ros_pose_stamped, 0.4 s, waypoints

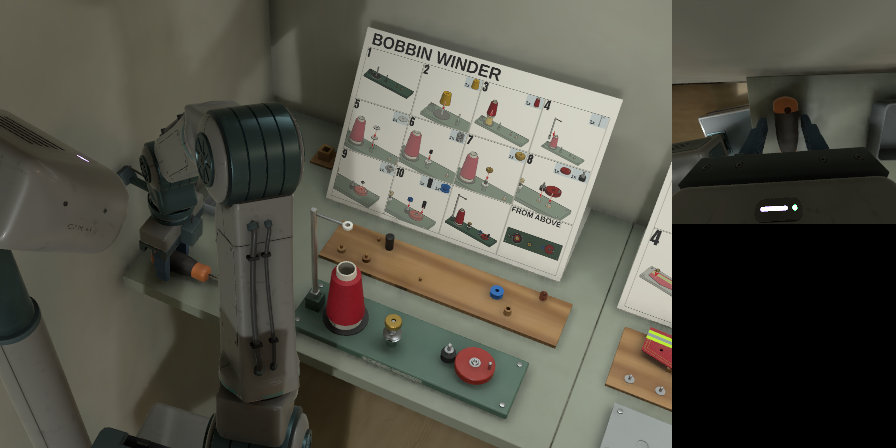R 372 275 20, 2 14 -99, 99 -10 0, 48. Base. Camera -419 -249 1046, 66 21 -72, 31 -95 1
pose: {position: {x: 0.3721, y: 0.2752, z: 0.0201}, orientation: {x: -0.741, y: -0.668, z: -0.052, w: 0.045}}
gripper: {position: 0.0476}
base: {forward: 0.0000, left: 0.0000, turn_left: 0.000}

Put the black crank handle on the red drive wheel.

pose: {position: {x: 0.3764, y: 0.2671, z: 0.0615}, orientation: {x: -0.741, y: -0.668, z: -0.052, w: 0.045}}
base: {forward: 0.0001, left: 0.0000, turn_left: 0.000}
